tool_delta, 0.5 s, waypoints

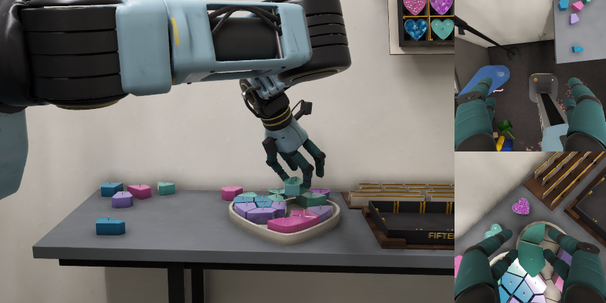R 149 264 973, 38 87 33, 65 0 -76, 53, tips 19 -35 131, 19 35 131, -19 28 131, -19 -27 131. L -518 -17 790, 4 98 19, 98 0 -19, 112, tips 19 66 131, 19 -66 131, -19 -66 131, -19 66 131. Base. Camera 1197, 0 22 98, 100 1 0

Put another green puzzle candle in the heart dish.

R495499513501500499499t500500500i500500500m500491498r500510498 L500500500 B500500500
